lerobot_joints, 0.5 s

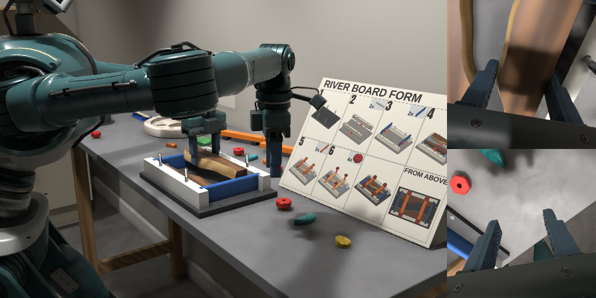R joints 102 40 -98 93 -81 89 -118, 492 -187 141, 0 0 -100, -16 -99 0, 50. L joints 76 40 -79 113 81 -96 4, 406 137 63, 0 0 -100, 92 38 0, 54. Torso joints 387. Base. Camera 223 -1056 456, 18 94 -29, 98 -20 -2
{"right_j1.pos": 102.2, "right_j2.pos": 40.1, "right_j3.pos": -98.5, "right_j4.pos": 93.5, "right_j5.pos": -80.7, "right_j6.pos": 89.0, "right_j7.pos": -118.3, "right_grip.pos": 46, "left_j1.pos": 75.5, "left_j2.pos": 40.2, "left_j3.pos": -78.7, "left_j4.pos": 113.3, "left_j5.pos": 80.6, "left_j6.pos": -96.1, "left_j7.pos": 4.0, "left_grip.pos": 49, "t1.pos": 386.9, "forward.pos": 0.0, "left.pos": 0.0, "turn_left.pos": 0.0}

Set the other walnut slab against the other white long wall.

{"right_j1.pos": 102.2, "right_j2.pos": 40.1, "right_j3.pos": -98.5, "right_j4.pos": 93.5, "right_j5.pos": -80.7, "right_j6.pos": 89.0, "right_j7.pos": -118.2, "right_grip.pos": 46, "left_j1.pos": 74.3, "left_j2.pos": 40.3, "left_j3.pos": -79.4, "left_j4.pos": 113.2, "left_j5.pos": 79.1, "left_j6.pos": -95.0, "left_j7.pos": 3.8, "left_grip.pos": 40, "t1.pos": 386.9, "forward.pos": 0.0, "left.pos": 0.0, "turn_left.pos": 0.0}
